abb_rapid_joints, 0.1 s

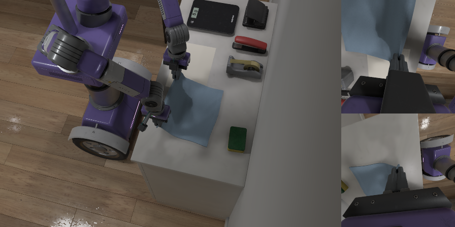R joints 22 29 7 107 -34 43 -77, 435 -308 896, 1 0 -100, -100 7 -1, 5. L joints -16 54 17 92 -33 46 -41, 449 -91 897, -1 -16 -99, -100 7 0, 5. Torso joints 212. Camera 701 -841 2199, -16 40 -90, 97 26 -6
T_ROB_R: MoveAbsJ [21.7,29.5,7.0,106.9,-34.2,43.1,-76.8], vmax, fine, tool0;
T_ROB_R: g_MoveTo 4.6;
T_ROB_L: MoveAbsJ [-15.9,53.8,17.2,92.4,-32.7,45.9,-41.4], vmax, fine, tool0;
T_ROB_L: g_MoveTo 4.8;
Set_torso [212.2];

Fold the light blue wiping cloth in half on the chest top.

T_ROB_R: MoveAbsJ [21.5,28.6,7.7,105.8,-33.1,45.3,-77.6], vmax, fine, tool0;
T_ROB_R: g_MoveTo 6.0;
T_ROB_L: MoveAbsJ [-15.0,52.9,18.5,91.6,-31.6,47.1,-42.9], vmax, fine, tool0;
T_ROB_L: g_MoveTo 6.1;
